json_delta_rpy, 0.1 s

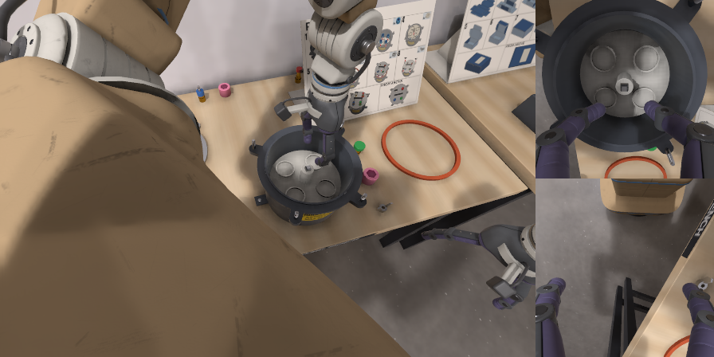R 398 -93 128, 0 0 -100, 0 100 0, 126, tips 0 -74 146, 0 74 147. L 310 246 192, 0 -1 -100, 30 96 -1, 43, tips 0 30 146, 0 -29 147. Base. Head 55 60. Camera 59 56 585, 28 41 -87, 82 -57 0

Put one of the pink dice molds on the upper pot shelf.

{"left": {"position": {"x": 4.5, "y": -1.1, "z": 0.8}, "rotation": {"roll": -0.1, "pitch": 0.0, "yaw": 1.0}, "grip": 0.40, "thumb": {"thumb_x": 0.0, "thumb_y": 6.3, "thumb_z": 0.0}, "index": {"index_x": 0.0, "index_y": -7.4, "index_z": 0.1}}}
